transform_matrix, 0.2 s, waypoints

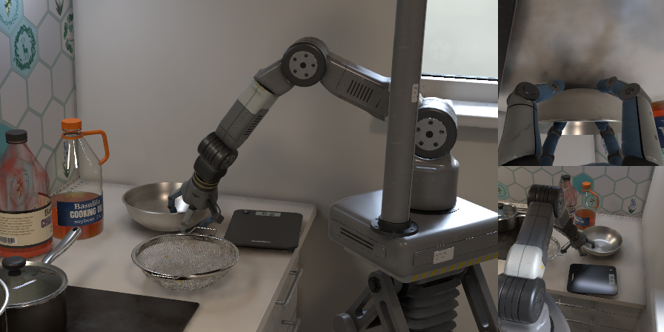R 451 313 897, 55 1 -83, 58 71 40, 59, tips 0 -37 123, 36 0 123, 0 36 123, -36 0 123. Camera -1138 1142 1587, 81 -50 -30, -52 -85 2
matrix: -0.596 0.582 0.553 0.451 0.705 0.709 0.013 0.313 -0.385 0.397 -0.833 0.897; gripper: 0.059; thumb: 0.000 -0.037 0.123; index: 0.036 0.000 0.123; middle: 0.000 0.036 0.123; ring: -0.036 0.000 0.123

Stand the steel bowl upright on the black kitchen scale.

matrix: -0.597 0.582 0.553 0.451 0.704 0.710 0.013 0.313 -0.385 0.397 -0.833 0.896; gripper: 0.050; thumb: 0.000 -0.032 0.123; index: 0.031 0.000 0.123; middle: 0.000 0.031 0.123; ring: -0.031 0.000 0.123
